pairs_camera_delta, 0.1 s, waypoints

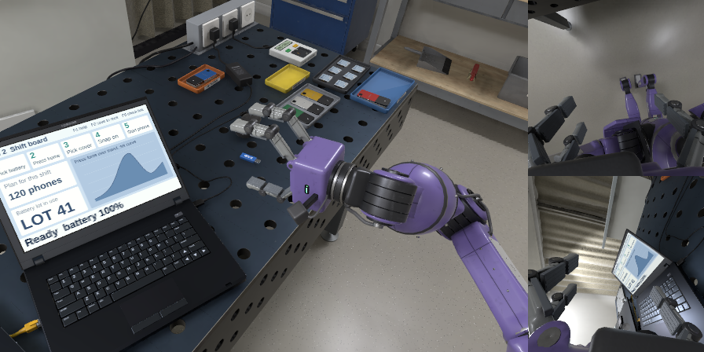R -31 -43 690, -86 -30 42, 5 76 65, 128. L 70 358 393, -2 73 68, 57 -55 61, 128. Camera 719, 7 -71 -70

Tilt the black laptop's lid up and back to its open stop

done
